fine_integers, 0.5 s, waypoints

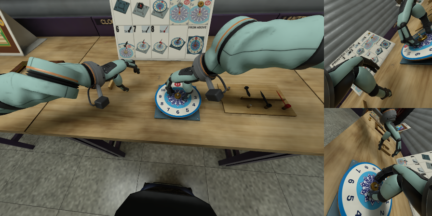R 509 -11 41, 0 0 -100, 44 90 0, 34, tips 14 18 104, 20 64 105, 5 65 105. L 550 154 62, 36 -19 -91, -82 41 -41, 60, tips 13 -3 104, 18 -75 105, 4 -75 105. Base. Camera 274 9 325, 53 8 -84, 10 -99 -4
50906,-1131,4108,-7163,-30588,38,3359,1428,1808,10397,1976,6366,10501,478,6489,10496,54962,15370,6216,-15079,24548,-5249,5956,1272,-321,10435,1764,-7548,10507,374,-7525,10500,0,0,0

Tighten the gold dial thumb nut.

50926,-1102,4010,-6979,-30628,-29,1660,1240,2611,10406,1981,5262,10499,566,5208,10509,54932,15425,6201,-15082,24549,-5259,5980,1267,-315,10434,1840,-7590,10508,373,-7439,10498,1,13,3
